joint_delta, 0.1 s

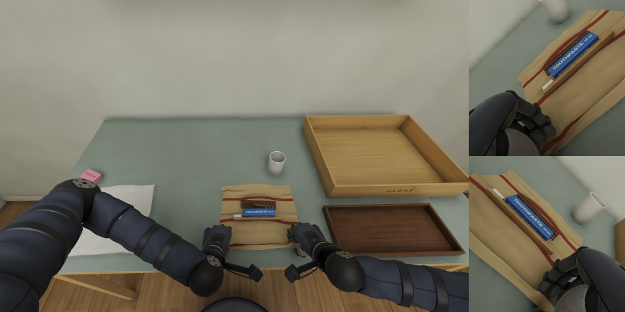R joints 20 62 -78 132 -10 -61 79, 334 -189 20, 6 1 -100, 98 20 6, 20, tips 15 29 125, 21 64 125, 4 65 125, -13 65 121, -28 67 109. L joints 59 22 -120 124 4 -92 114, 328 28 21, 6 -1 -100, -99 12 -6, 20, tips 15 -29 124, 21 -64 125, 4 -64 125, -12 -65 121, -27 -67 109. Torso joints 805. Base. Head 0 49. Camera 128 0 673, 66 0 -75, 0 -100 0

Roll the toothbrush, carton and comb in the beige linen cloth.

R498502496512518486492501t500499500i500501500m500500500r500500500l500500500 L499493499508520493503501t500500500i500500500m500500500r500501500l500500500 B500500500
